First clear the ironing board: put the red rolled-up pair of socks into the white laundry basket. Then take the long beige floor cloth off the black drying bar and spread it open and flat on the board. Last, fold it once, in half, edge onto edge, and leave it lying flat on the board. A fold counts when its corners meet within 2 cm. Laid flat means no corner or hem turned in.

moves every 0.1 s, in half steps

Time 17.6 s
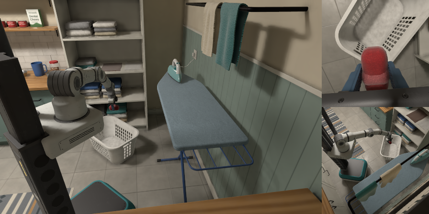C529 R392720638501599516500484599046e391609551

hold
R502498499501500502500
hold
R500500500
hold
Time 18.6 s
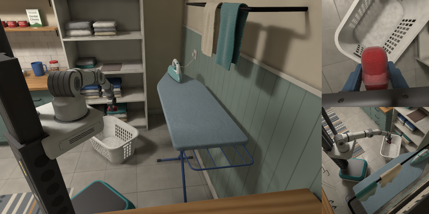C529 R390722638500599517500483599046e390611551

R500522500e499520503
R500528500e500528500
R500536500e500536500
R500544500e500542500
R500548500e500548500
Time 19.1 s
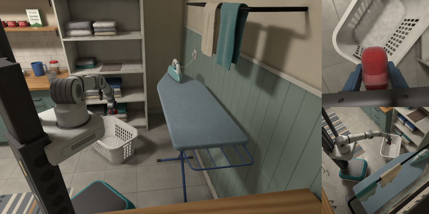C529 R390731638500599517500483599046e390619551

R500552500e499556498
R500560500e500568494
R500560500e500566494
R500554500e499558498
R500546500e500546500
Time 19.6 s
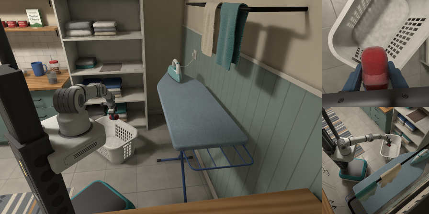C529 R390745638500599517500483599046e390635550

R500544500e500544500
R500544500e500544500
R500546500e500548500
R500548500e500548500
R500548500e500548500
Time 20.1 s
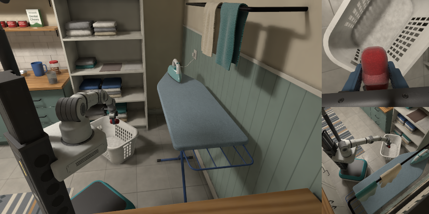C529 R390757638500599517500483599046e390647550

R500544500e499542503
R500544500e500544500
R500544500e500544500
R500548500e499550498
R500546500e500544500
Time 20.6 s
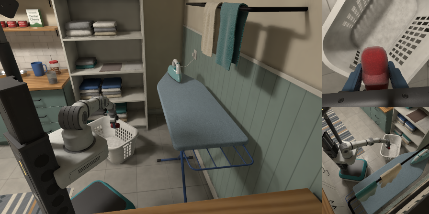C529 R390769638500599517500483599046e390658550

R500546500e500546500
R500544500e500542500
R500546500e500548500
R500544500e500544500
R500542500e500542500
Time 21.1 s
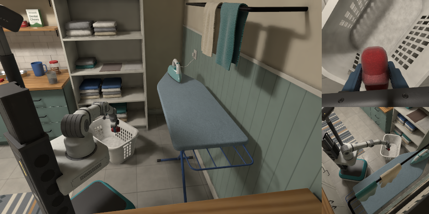C529 R390781638500599517500483599046e390670550

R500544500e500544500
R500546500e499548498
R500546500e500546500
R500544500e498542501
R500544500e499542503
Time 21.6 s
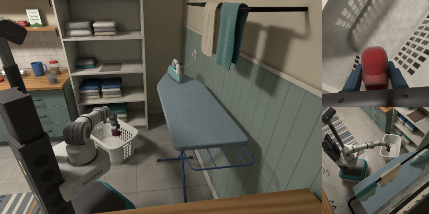C529 R390792638500599517500483599046e390682550

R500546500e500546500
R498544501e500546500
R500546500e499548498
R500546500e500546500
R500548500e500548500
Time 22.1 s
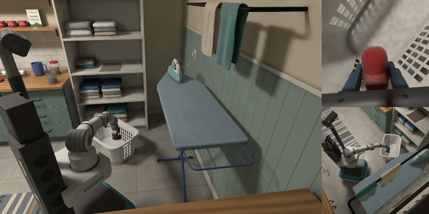C529 R390804638500599517500483599046e390693550

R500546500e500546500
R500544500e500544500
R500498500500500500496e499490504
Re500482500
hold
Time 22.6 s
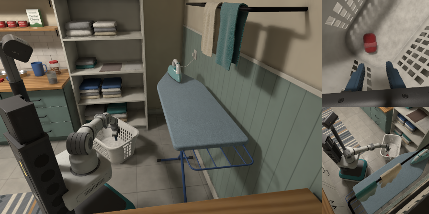C529 R390806638500598518500482598038e390696551

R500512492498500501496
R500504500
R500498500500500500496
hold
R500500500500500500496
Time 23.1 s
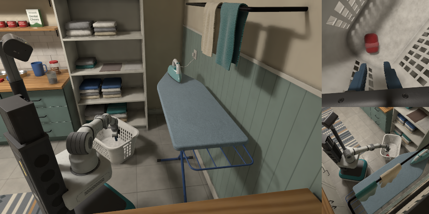C529 R390807638499599517500483599028e390698550

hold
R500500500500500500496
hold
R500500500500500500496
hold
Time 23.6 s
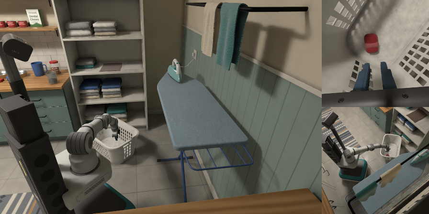C529 R390807638499599517500483599020e390698550

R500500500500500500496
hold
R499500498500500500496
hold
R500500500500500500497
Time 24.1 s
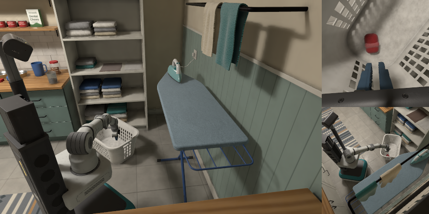C529 R390807638499599517500483599008e390698551

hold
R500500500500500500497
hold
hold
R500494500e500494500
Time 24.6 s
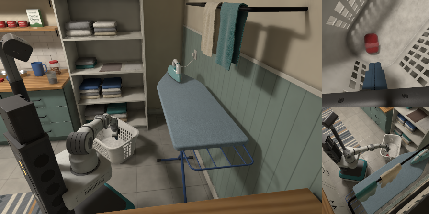C529 R390807638499599517500483599000e390698550

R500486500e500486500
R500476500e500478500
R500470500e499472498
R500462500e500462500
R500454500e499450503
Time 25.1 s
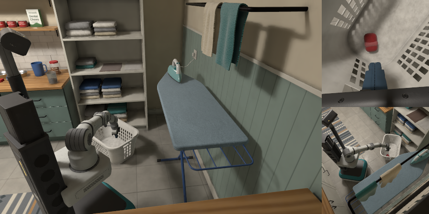C529 R390800638499599517500483599000e390692551

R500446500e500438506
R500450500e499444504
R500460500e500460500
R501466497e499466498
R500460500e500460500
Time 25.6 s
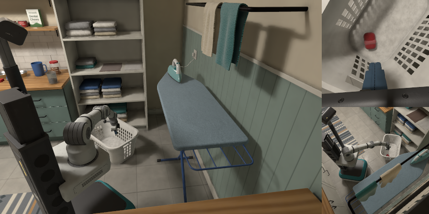C529 R390789638499599517500483599000e390679551

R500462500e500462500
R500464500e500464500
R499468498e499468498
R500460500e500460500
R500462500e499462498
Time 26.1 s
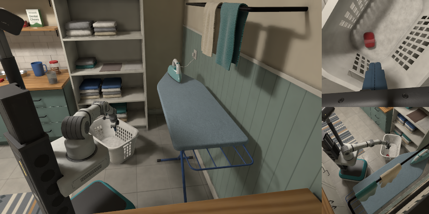C529 R390779638499599517500483599000e390670551

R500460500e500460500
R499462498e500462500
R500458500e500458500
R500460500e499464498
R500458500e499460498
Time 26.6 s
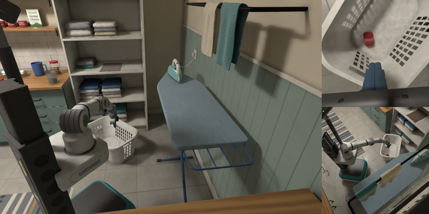C529 R390769638499599517500483599000e390660551

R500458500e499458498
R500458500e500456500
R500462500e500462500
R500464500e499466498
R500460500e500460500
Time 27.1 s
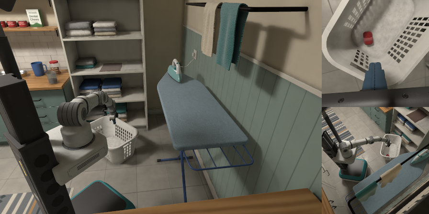C529 R390760638499599517500483599000e390650551

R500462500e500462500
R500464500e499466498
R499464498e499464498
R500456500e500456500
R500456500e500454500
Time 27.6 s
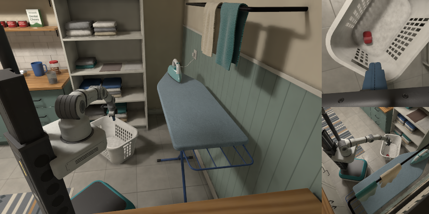C529 R390749638499599517500483599000e390640551

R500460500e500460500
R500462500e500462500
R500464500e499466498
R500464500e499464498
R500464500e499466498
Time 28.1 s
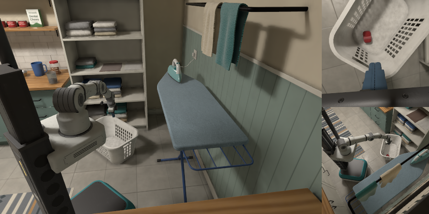C529 R390740638499599517500483599000e390630551

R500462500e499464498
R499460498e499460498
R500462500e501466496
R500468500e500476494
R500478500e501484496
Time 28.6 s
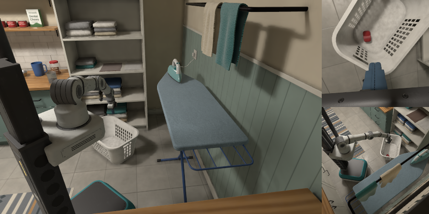C529 R390731638499599517500483599000e390622551

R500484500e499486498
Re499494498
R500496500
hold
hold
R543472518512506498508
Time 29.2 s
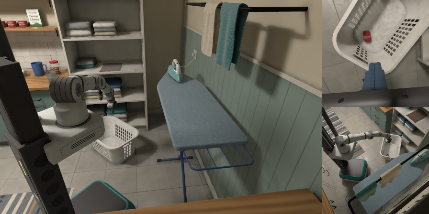C529 R390730638499599517500483599000e390621550

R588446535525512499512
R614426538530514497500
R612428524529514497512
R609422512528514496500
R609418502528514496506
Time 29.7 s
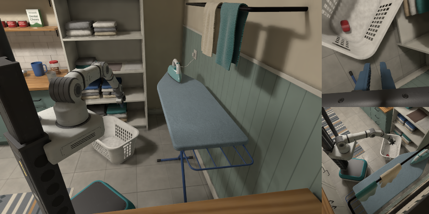C529 R415714645505592539510461591017e403597554

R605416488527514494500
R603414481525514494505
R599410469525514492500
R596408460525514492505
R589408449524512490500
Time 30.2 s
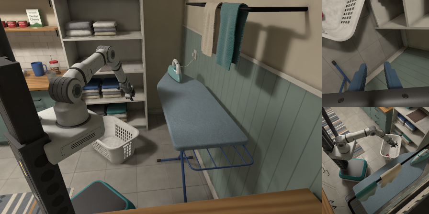C529 R440692639516580558517440578033e416572550

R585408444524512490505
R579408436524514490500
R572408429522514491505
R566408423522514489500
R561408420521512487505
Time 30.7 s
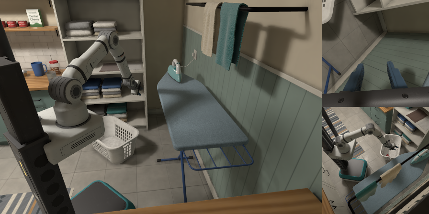C529 R460669622529565571519424562043e425549539

R553408414521512487500
R548408412519512488504
R546412412519514488500
R547414416521514487500
R552418423523514487500
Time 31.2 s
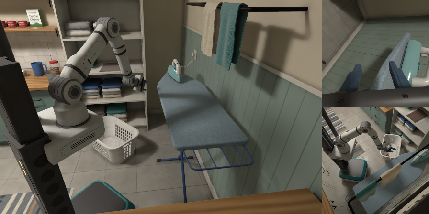C529 R472646600543548577516412545052e430532525

R556420430522516485504
R562424437522518483500
R568426443524518482500
R576428447525518480500
R583428451525520478500
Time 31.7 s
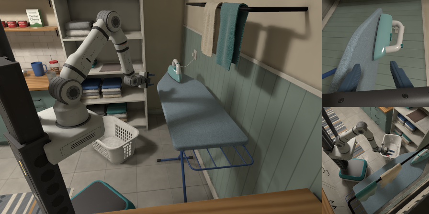C529 R488627584559524577508403525056e435525515

R591430455525522478500
R600430457526522475497
R607434454527524473500
R613436452527526471500
R613436446527526471500
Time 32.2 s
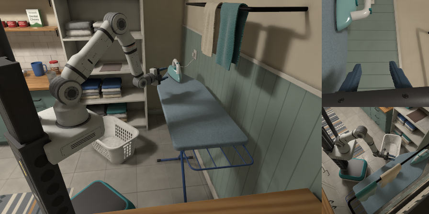C529 R514610572575493565489401503053e445527510

R611436439526526469497
R605436426525528467500
R599438419523528468500
R592440411523528466500
R585440403522530464496
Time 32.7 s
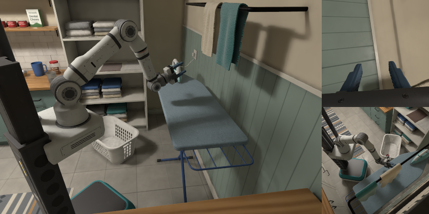C529 R540594554581459542460409488050e458535504

R574444395520530464500
R566446389520530464500
R556450382518530463500
R547456387516530464500
R527472425509520476500
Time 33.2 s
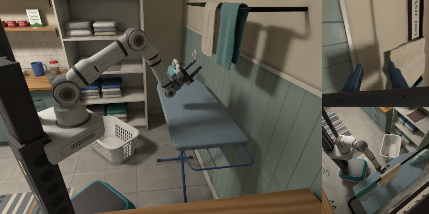C529 R556581526570430513431428489046e469544495

R510488470505508488497
R499498498501502497500
R499500503
hold
hold
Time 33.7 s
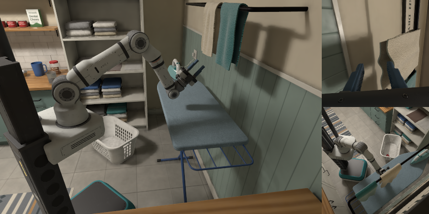C529 R557579522567427509427432491043e471545494

hold
hold
R501478483501500496500
R500458466501500491500
R501444456501500489500
R498446459501500491500
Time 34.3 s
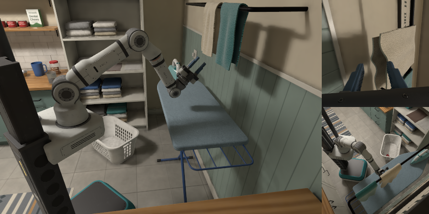C529 R557573517564424508424436490043e470542490

R499448471501500491500
R499450482
R501454491
R503454497
R509458501
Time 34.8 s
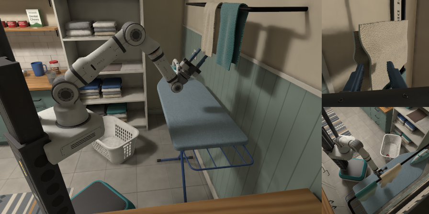C529 R557560512561421508422439490043e467534486

R515460502
R518462503
R517464501
R511476501
hold
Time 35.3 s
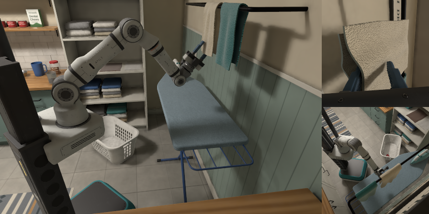C529 R561551513561421508422439490043e465531485

hold
R500502500500500500460
R500500500500500500460
R500500500500500500460
hold
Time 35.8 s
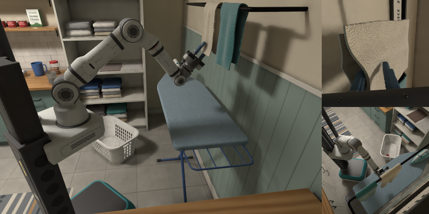C529 R561551513561421508422439490023e465531485

hold
hold
hold
hold
hold
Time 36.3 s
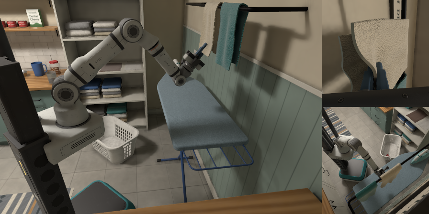C529 R561551513561421508422439490003e465531485

hold
hold
hold
hold
hold
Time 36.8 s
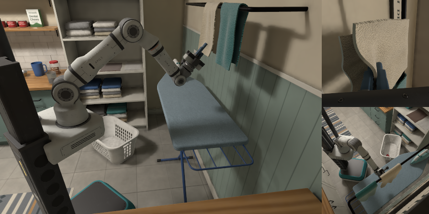C529 R561551513561421508422439490003e465531485

hold
hold
hold
hold
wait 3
R496472508494490523500
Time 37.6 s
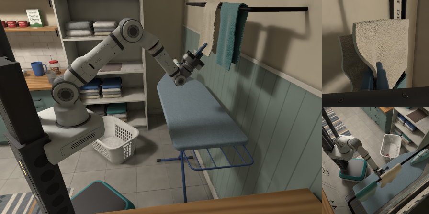C529 R561551513561421508422439490003e465531485

R490448514489482545500
R468438510486478557500
R454462506485480559500
R440488502483482560500
R424502496482484558500
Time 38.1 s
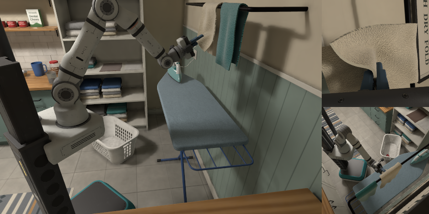C529 R553542515586456527458410489003e439505474

R414514491484488555500
R417524490483490553500
R426532491482492551500
R431532492482492550500
R437528494483494547500
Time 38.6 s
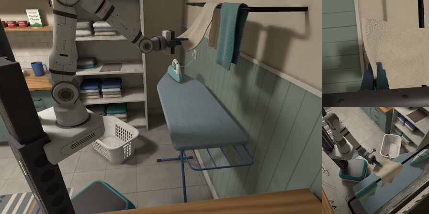C529 R533548513593502538502400501003e409493462

R444522496483496545500
R449516499482496543500
R449510499480496544500
R444504496480496544500
R437500492482496543500
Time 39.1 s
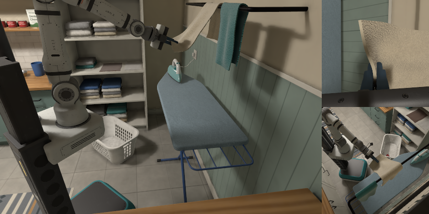C529 R519551512583541537538409517003e392491455

R427496487481496541500
R418492479479496542500
R409488476479496542500
R408486474481496541500
R440486489487494527500
